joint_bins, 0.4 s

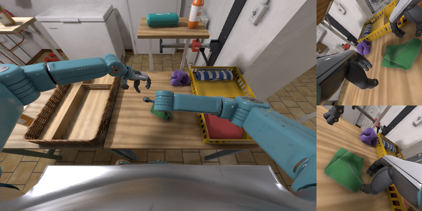R joints 61 16 -84 108 28 -113 117, 415 -64 79, -7 4 -100, 80 -60 -8, 39, tips 15 20 125, 21 74 125, 4 74 125. L joints 84 35 -96 89 79 -40 1, 539 87 119, 0 0 -100, -58 82 0, 39, tips 15 -20 124, 21 -74 125, 4 -74 125. Torso joints 339. Base. Head 0 57. Camera 127 0 582, 54 0 -84, 0 -100 0

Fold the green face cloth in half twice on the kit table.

146 115 89 114 141 137 169 108 128 128 128 128 128 128 128 128 128 128 128 128 129 128 128 128 105 128 128 128 128 128 128 128 128 128 127 128 128 128 128 128
